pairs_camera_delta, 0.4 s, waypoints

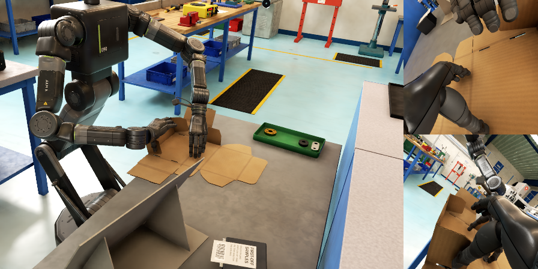R -162 8 1471, 20 46 87, 38 -85 36, 96, tips 16 -14 122, 21 105 124, 4 106 125, -13 107 122, -28 104 102. L -37 57 1543, -7 90 44, 1 -44 90, 96, tips 15 14 122, 21 -106 124, 3 -112 124, -13 -107 121, -27 -102 104. Base. Camera 776, 8 -88 -46

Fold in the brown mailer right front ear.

R: position x=-6 y=-19 z=+69 rotation rx=+0.8 ry=-13.4 rz=-6.8 thumb thumb_x=-2 thumb_y=+3 thumb_z=+1 middle middle_x=+0 middle_y=-1 middle_z=+0 ring ring_x=+0 ring_y=+0 ring_z=+0 little little_x=+0 little_y=+0 little_z=+0 | L: position x=-2 y=+11 z=+8 rotation rx=+0.4 ry=+0.1 rz=+0.4 grip=-4 thumb thumb_x=+0 thumb_y=-7 thumb_z=+1 index index_x=+0 index_y=+0 index_z=+0 middle middle_x=+0 middle_y=+4 middle_z=+1 ring ring_x=+0 ring_y=+1 ring_z=+0 little little_x=+0 little_y=-3 little_z=-1 | base forward=+0 left=+0 turn_left=+0.0
